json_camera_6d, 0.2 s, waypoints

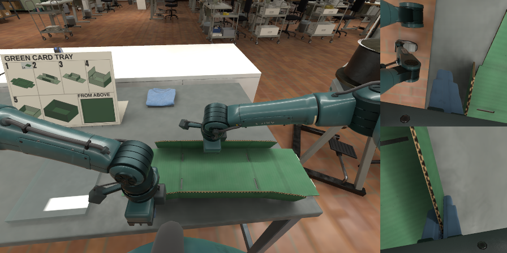R 64 67 612, -1 42 91, 0 -91 42, 2. L -99 219 431, 0 75 66, -1 -66 75, 0. Base. Head -6 41. Camera 490, 0 -75 -66
{"right": {"position": [0.064, 0.067, 0.612], "rotation": [-1.000, 0.000, -0.006, -0.003, -0.905, 0.424], "gripper": 0.002}, "left": {"position": [-0.099, 0.219, 0.431], "rotation": [-1.000, 0.006, -0.001, -0.005, -0.661, 0.751], "gripper": 0.000}, "base": [0.000, 0.000, 0.000], "head": [-0.099, 0.721]}

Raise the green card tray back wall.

{"right": {"position": [0.064, 0.073, 0.611], "rotation": [-1.000, 0.007, 0.000, -0.007, -0.958, 0.286], "gripper": 0.000}, "left": {"position": [-0.098, 0.218, 0.431], "rotation": [-1.000, 0.007, -0.002, -0.006, -0.662, 0.750], "gripper": 0.000}, "base": [0.000, 0.000, 0.000], "head": [-0.100, 0.721]}
